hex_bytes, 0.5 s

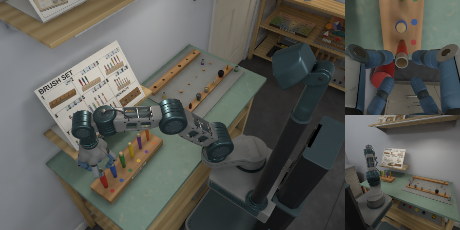R -289 974 569, 0 100 0, 18 0 -98, 47, tips 0 -33 157, 33 0 157, 0 33 157, -33 0 157. Base. Camera 1184, 0 76 65, 100 0 0

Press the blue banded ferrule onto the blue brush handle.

8D77B67E1801805838B5D800800800800800800800800800800800800800800800
